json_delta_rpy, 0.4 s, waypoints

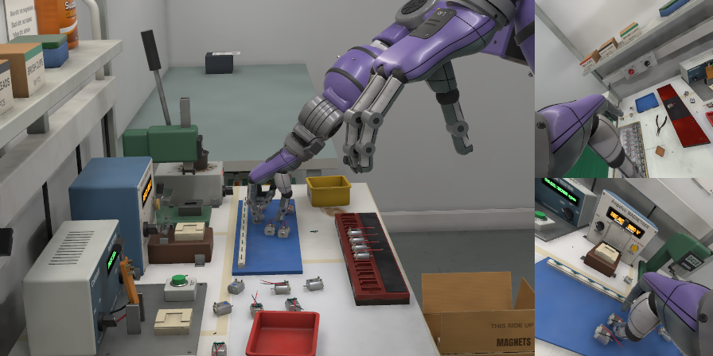R 430 -499 44, 0 0 -100, 90 -44 0, 12, tips 15 28 124, 15 66 125, 6 44 75, -10 40 66. L 534 264 370, 0 0 -100, -100 0 0, 96, tips 15 12 123, 21 -106 124, 4 -106 125, -13 -107 122. Base. Camera 903 948 570, -30 -91 -28, -95 32 -3

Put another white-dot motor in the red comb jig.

{"right": {"position": {"x": 5.1, "y": -2.5, "z": -12.2}, "grip": 0.13, "thumb": {"thumb_x": -0.1, "thumb_y": -0.3, "thumb_z": 0.3}, "index": {"index_x": -0.3, "index_y": 0.5, "index_z": 0.0}, "middle": {"middle_x": -0.1, "middle_y": -0.2, "middle_z": -0.1}, "ring": {"ring_x": -0.1, "ring_y": -0.6, "ring_z": -0.3}}, "base": {"forward": 0.1, "left": 0.1, "turn_left": 0.0}}
